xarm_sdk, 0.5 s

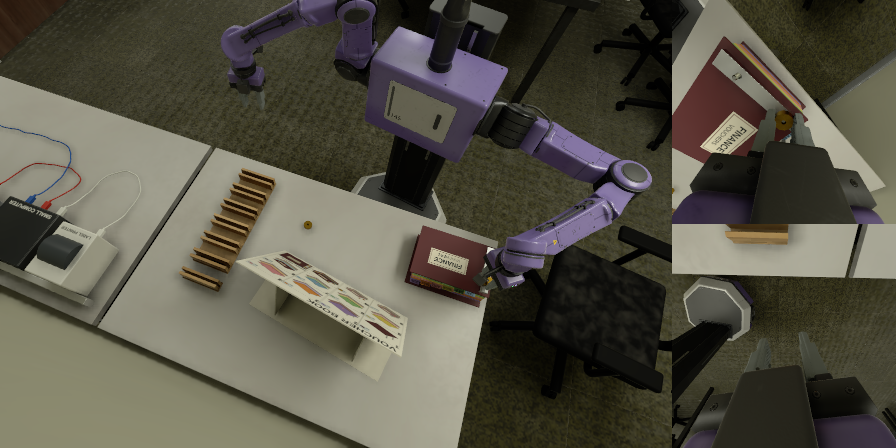R 299 -471 202, 0 0 -100, 37 -93 0, 42. L 415 388 100, 0 1 -100, 68 73 0, 25. Base. Camera 886 173 1048, -38 -22 -90, -52 86 1
right.set_servo_cartesian([299.0, -471.5, 201.6, -179.8, 0.2, 21.8])
right.set_gripper_position(382)
left.set_servo_cartesian([414.6, 387.8, 100.3, 179.8, -0.3, 136.9])
left.set_gripper_position(228)
base.move(0.0, 0.0, 0.0)

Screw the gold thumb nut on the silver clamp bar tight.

right.set_servo_cartesian([299.3, -471.4, 201.6, -179.8, 0.2, 21.8])
left.set_servo_cartesian([414.6, 387.8, 100.2, 179.9, -0.3, 128.4])
left.set_gripper_position(2)
